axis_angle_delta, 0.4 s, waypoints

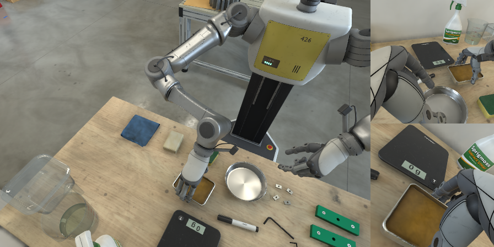R 697 -128 44, 1 0 -100, 99 -11 1, 91, tips 10 -1 134, 24 107 136, 7 105 135, -12 105 131. L 551 104 193, -9 -64 -76, -99 14 0, 28, tips 14 -20 134, 16 -81 135, 7 -47 80, -11 -44 71. Camera 948 -49 759, -54 -26 -80, -44 90 1

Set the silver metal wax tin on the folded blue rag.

right position: 0.0 0.0 2.7; rotation: -0.20 0.94 0.27 0.1; gripper: 7.6; thumb: 0.0 2.3 0.0; index: -0.1 -0.9 0.2; middle: 0.0 -0.8 0.0; ring: 0.0 -0.5 0.1
left position: 0.0 0.0 0.0; rotation: 0.08 -1.00 0.04 0.1; gripper: 2.8; thumb: 0.0 0.1 0.0; index: -0.1 0.0 0.0; middle: 0.0 0.0 0.0; ring: 0.0 0.0 0.0
